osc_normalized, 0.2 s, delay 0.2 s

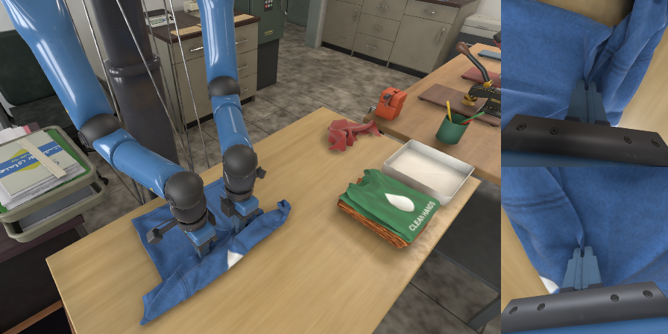R 481 -111 17, 0 6 -100, -100 -7 0, 3. L 476 4 16, 1 -5 -100, 100 8 0, 4. Base. Camera 872 -259 650, -59 45 -66, 60 80 0

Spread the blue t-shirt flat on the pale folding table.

[0.008, 0.003, 0.044, -0.006, -0.026, -0.001, 1.00, 0.014, -0.001, 0.042, -0.001, -0.031, -0.001, 1.00, 0.000, 0.000, 0.000]
